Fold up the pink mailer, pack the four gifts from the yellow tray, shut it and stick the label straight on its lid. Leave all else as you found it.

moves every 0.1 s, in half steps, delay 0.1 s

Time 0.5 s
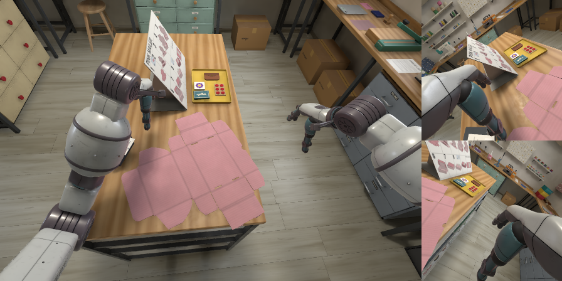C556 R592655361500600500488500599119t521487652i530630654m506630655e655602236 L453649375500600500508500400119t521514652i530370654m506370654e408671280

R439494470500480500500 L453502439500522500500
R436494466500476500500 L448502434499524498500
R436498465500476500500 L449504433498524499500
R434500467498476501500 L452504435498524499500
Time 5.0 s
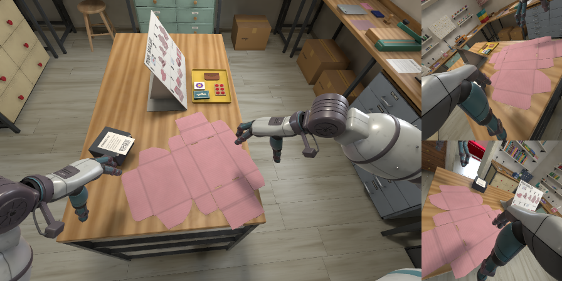C556 R551652340500600500414500550119t521487652i530630654m506630655e676624285 L434651299500600500466500406119t521514652i530370654m506370654e393666193

B492457529
B492457530
B491457531
B491456531
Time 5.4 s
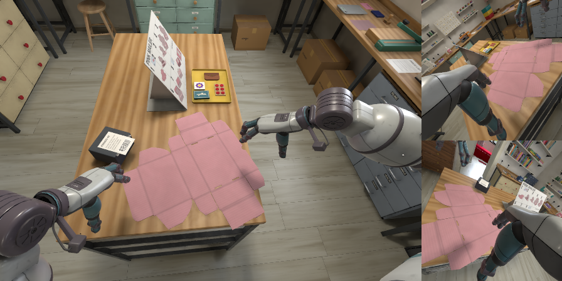C556 R556652344500600500410500543119t521487652i530630654m506630655e685624299 L442651292500600500473500404119t521514652i530370654m506370654e411666183

B491456531
B492455531
B492455531
B492456530
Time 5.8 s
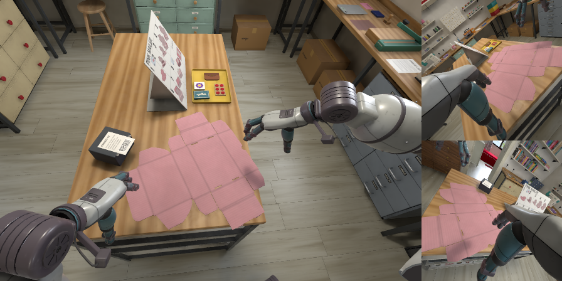C556 R560652347500600500406500535119t521487652i530630654m506630655e692624314 L452651286500600500482500402119t521514652i530370654m506370654e429666175

B492456530
B492457530
B491457530
B491458530
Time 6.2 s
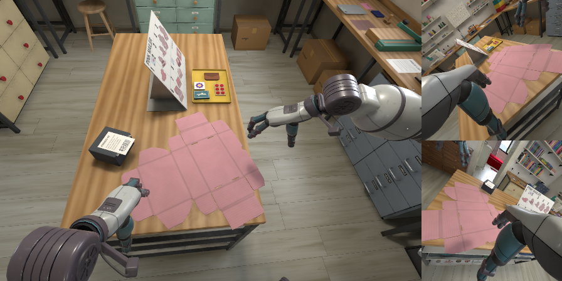C556 R565652352500600500404500527119t521487652i530630654m506630655e699624330 L461651282500600500490500400119t521514652i530370654m506370654e449666169

B492458529
B493459528
B493460527
B492462527
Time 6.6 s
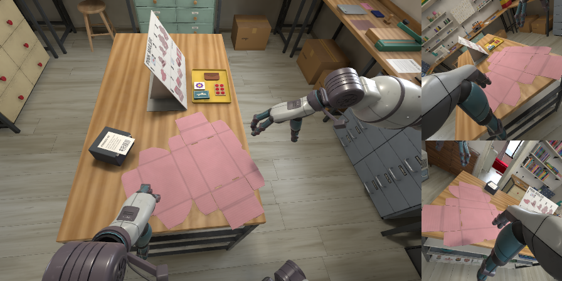C556 R568652356500600500402500519119t521487652i530630654m506630655e704624345 L471651278500600500498500400119t521514652i530370654m506370654e468666165

B492463526
B493465525
B493466524
B494467523
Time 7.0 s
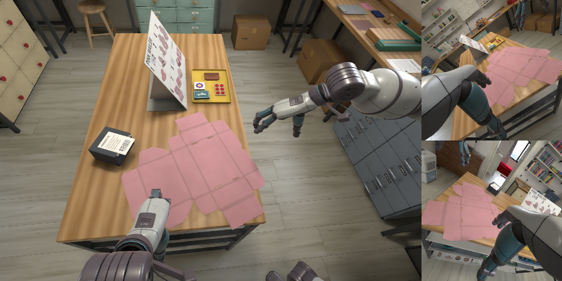C556 R571652360500600500401500512119t521487652i530630654m506630655e707624359 L480650275500600500505500400119t521514652i530370654m506370654e485666162

B494469522
B494471520
B494473519
B495474517
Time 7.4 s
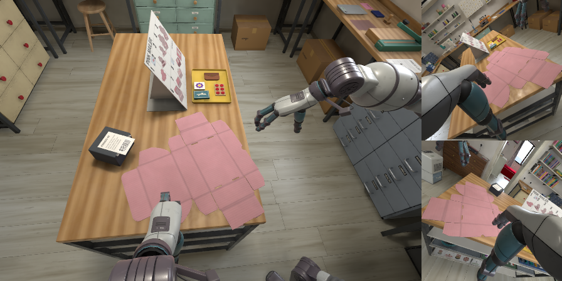C556 R573652364500600499400500506119t521487652i530630654m506630655e709624371 L487651274500600500511500401119t521514652i530370654m506370654e499666161

B496477516
B496479515
B496481514
B496483512
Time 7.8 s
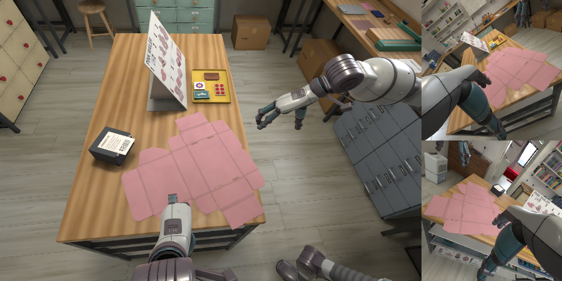C556 R574652367500600499400500502119t521487652i530630654m506630655e710624380 L492651273500600500516500401119t521514652i530370654m506370654e510666160

B497486510
B497488508
B498490507
B498492505
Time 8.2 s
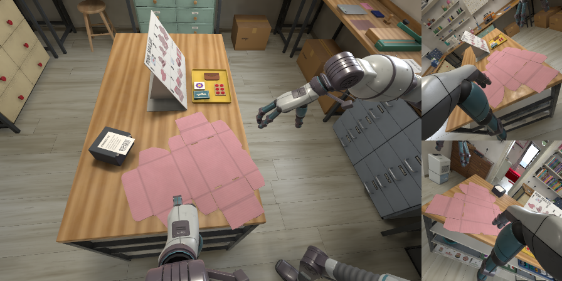C556 R575652368500600500400500499119t521487652i530630654m506630655e711624386 L496651272500600500519500402119t521514652i530370654m506370654e517666160

B499495504
hold
hold
hold
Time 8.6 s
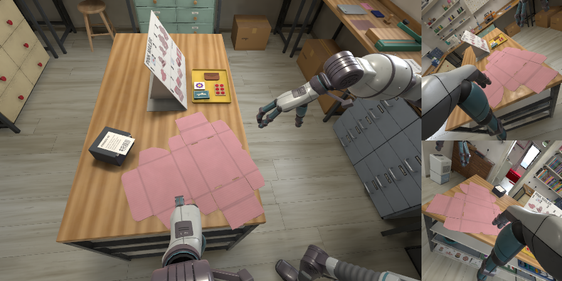C556 R576652369500600499400500498119t521487652i530630654m506630655e711624388 L497650272500600500519500402119t521514652i530370654m506370654e520666160

hold
B500499501
B500497502
B500495504
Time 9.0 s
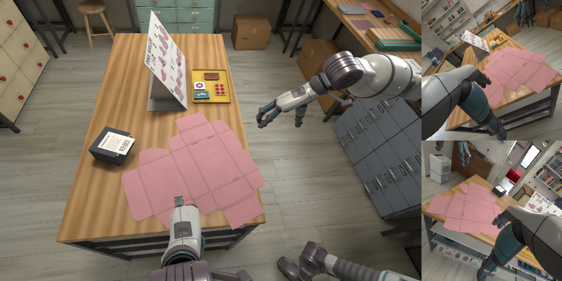C556 R575652369500600500400500498119t521487652i530630654m506630655e711624388 L497651272500600500520500402119t521514652i530370654m506370654e520666160

B500493506
B500491508
B500489509
B500487510
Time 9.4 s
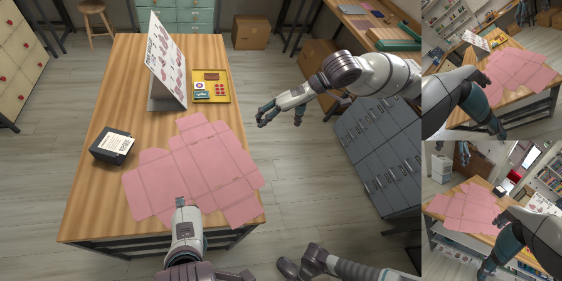C556 R575652370500600500400500496119t521487652i530630654m506630655e710624391 L498651272500600500521500402119t521514652i530370654m506370654e522666160

B500485512
B501484513
B501482515
B501480516
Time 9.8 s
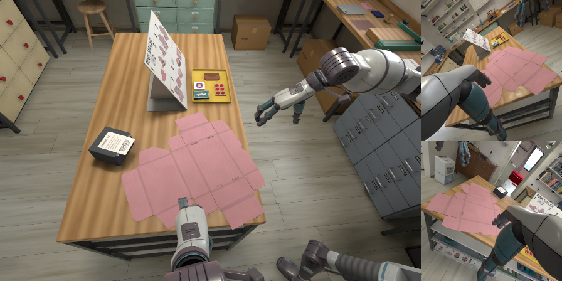C556 R574652372500600500400500493119t521487652i530630654m506630655e708624398 L500651271500600500525500403119t521514652i530370654m506370654e528666161

B500478518
B500476519
B501475521
B501473522
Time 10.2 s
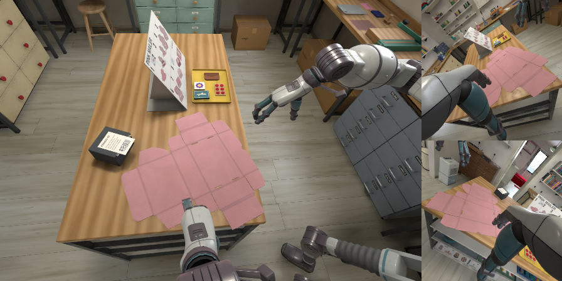C556 R573652376500600500401500488119t521487652i530630654m506630655e706624407 L504651271500600500529500404119t521514652i530370654m506370654e537666163

B501472524
B501470525
B501469526
B501467526
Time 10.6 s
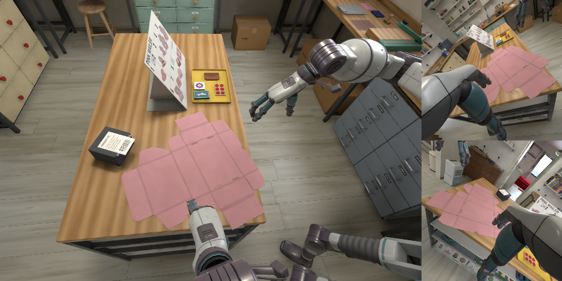C556 R570652380500600500402500481119t521487652i530630654m506630655e701624420 L509651271500600500536500407119t521514652i530370654m506370654e549666165

B501466528
B502465529
B502464530
B501462531
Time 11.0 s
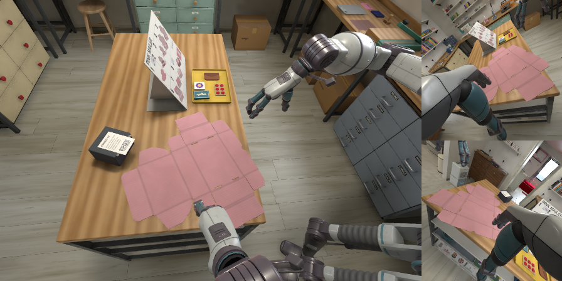C556 R567652385500600500404500473119t521487652i530630654m506630655e694624435 L514651272500600500543500410119t521514652i530370654m506370654e562666169

B501461532
B501460533
B502460533
B502459534
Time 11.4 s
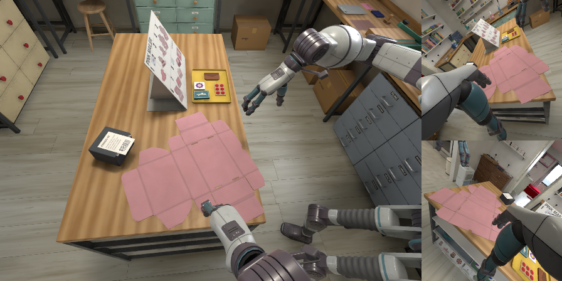C556 R563652390500600500406500465119t521487652i530630654m506630655e685624451 L521650273500600500551500414119t521514652i530370654m506370654e577666174

B502458534
B502457535
B502457536
B502456536
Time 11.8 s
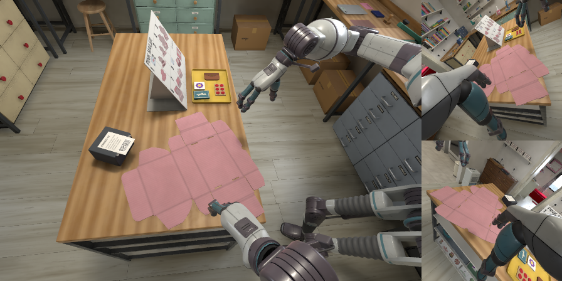C556 R558652395500600500410500456119t521487652i530630654m506630655e674624468 L527651274500600500559500419119t521514652i530370654m506370654e593666182

B502456536
B502456536
B502456537
B502455537
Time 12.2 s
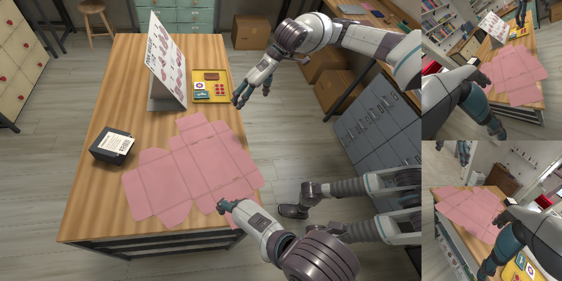C556 R552652400500600500415500447119t521487652i530630654m506630655e661624484 L534651277500600500567500426119t521514652i530370654m506370654e609666191

B502455537
B502455537
B502456536
B502456536
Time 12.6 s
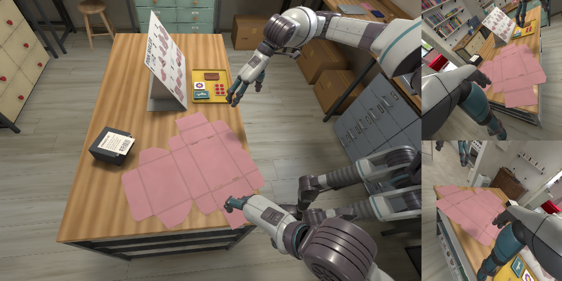C556 R546652405500600500421500439119t521487652i530630654m506630655e645624499 L540651280500600500574500433119t521514652i530370654m506370654e624666203

B502456536
B502456536
B502457535
B501458535
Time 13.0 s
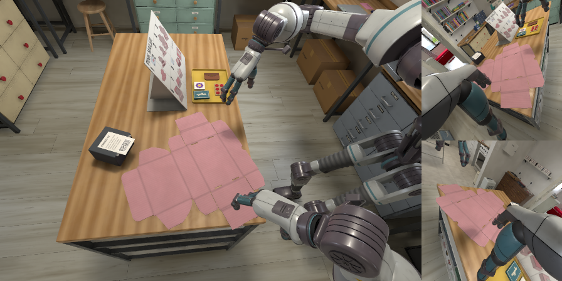C556 R539652408500600500428500431119t521487652i530630654m506630655e628624512 L546651284500600500580500441119t521514652i530370654m506370654e637666215

B501459534
B502459534
B502460533
B502461532
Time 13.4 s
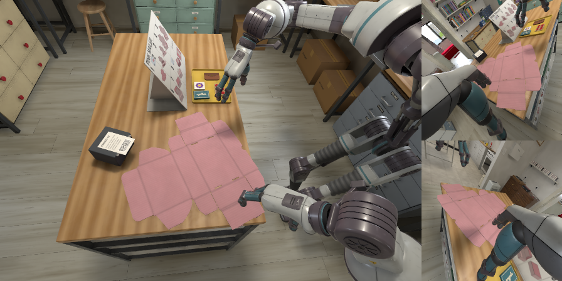C556 R533652411500600500434500425119t521487652i530630654m506630655e612624523 L552650288500600500586500449119t521514652i530370654m506370654e649666228

B501462531
B501463530
B501464530
B502465529
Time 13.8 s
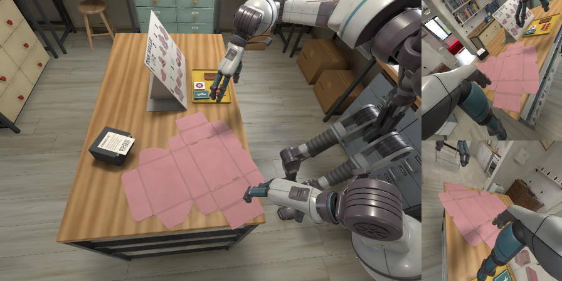C556 R527652413500600500441500419119t521487652i530630654m506630655e595624532 L556651292500600500590500456119t521514652i530370654m506370654e658666241

B502467528
B501468526
B501470525
B501471524
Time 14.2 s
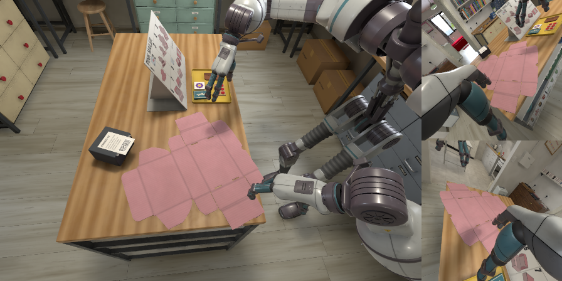C556 R521652415500600500448500415119t521487652i530630654m506630655e580624538 L560651296500600500593500463119t521514652i530370654m506370654e665666253

B501473523
B500474521
B500476520
B501477518
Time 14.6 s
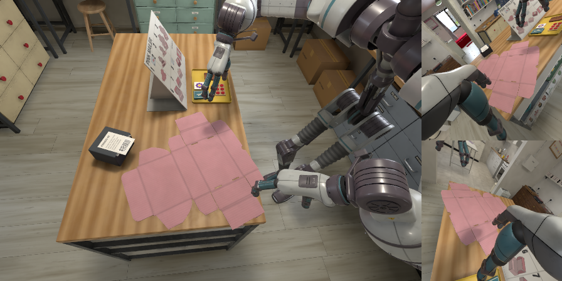C556 R517652415500600500453500412119t521487652i530630654m506630655e568624542 L563651299500600500595500469119t521514652i530370654m506370654e671666263

B501479517
B501481515
B500483514
B500485513
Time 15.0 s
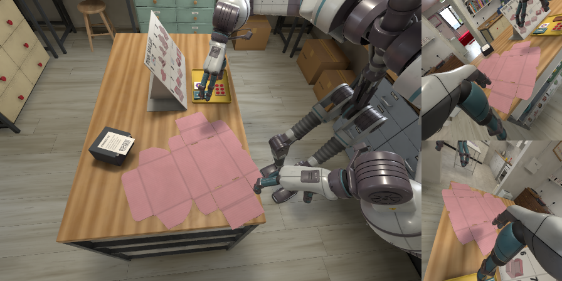C556 R513652416500600500457500410119t521487652i530630654m506630655e558624545 L565651302500600500596500473119t521514652i530370654m506370654e674666272

B500487511
B500488510
B500490508
B500492506
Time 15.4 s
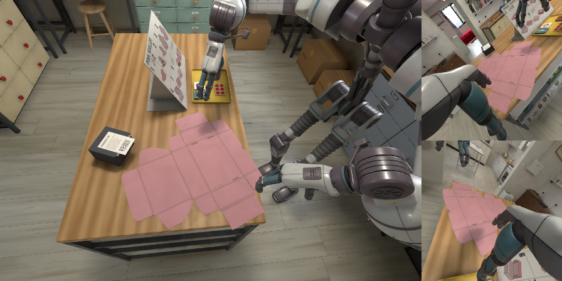C556 R511652416500600500460500408119t521487652i530630654m506630655e551624547 L566651304500600500597500476119t521514652i530370654m506370654e677666277

B500495504
B500497503
hold
hold
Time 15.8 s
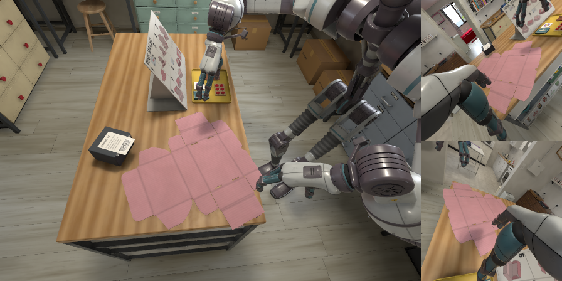C556 R511652416500600500461500408119t521487652i530630654m506630655e549624547 L567651304500600500597500478119t521514652i530370654m506370654e678666279

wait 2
E501500
E516496
E543490
E572484
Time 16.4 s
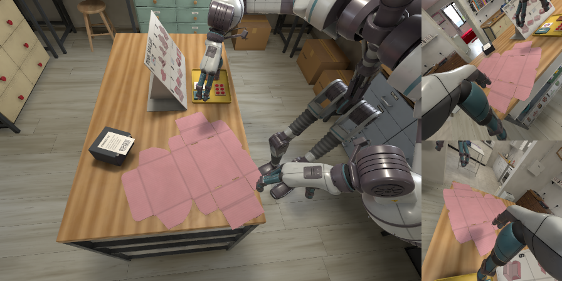C556 R511652416500600500461500408119t521487652i530630654m506630655e548624547 L567651304500600500597500478119t521514652i530370654m506370654e678666279

E584481
E573484
hold
hold
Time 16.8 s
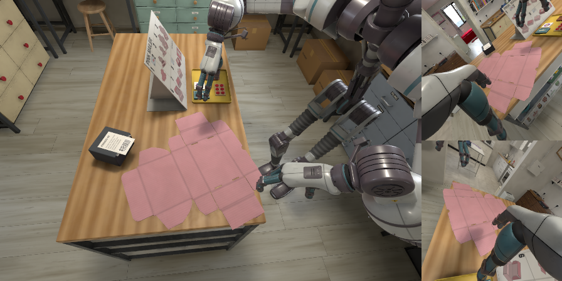C556 R511652416500600500461500408119t521487652i530630654m506630655e548624547 L567651304500600500597500478119t521514652i530370654m506370654e678666279

hold
hold
hold
hold
hold
